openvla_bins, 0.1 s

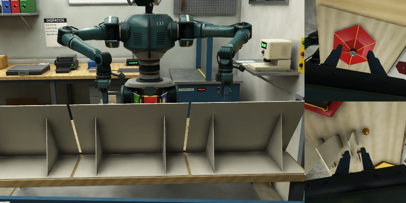R -217 10 1560, 1 96 28, 2 28 -96, 28. L 349 -25 1614, 1 96 28, 1 28 -96, 62. Base. Camera 597, -1 -96 -28

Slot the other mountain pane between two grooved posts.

128 130 128 128 128 128 64 128 128 128 128 128 128 145 128 128 128
